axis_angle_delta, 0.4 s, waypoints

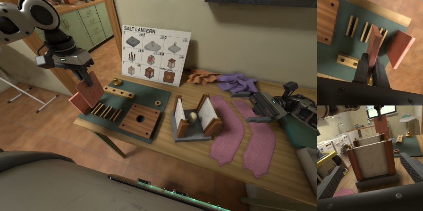R 437 -236 143, -28 96 -1, 96 28 0, 110. L 360 366 202, 0 0 -100, -4 100 0, 10. Base. Head 14 52. Camera 113 19 471, 60 15 -79, 24 -97 0

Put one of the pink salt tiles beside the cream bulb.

right position: 0.0 0.0 -0.1
left position: 2.0 -9.5 3.5; rotation: 0.00 0.01 1.00 25.4; gripper: 0.0
base: 0.0 0.0 0.0
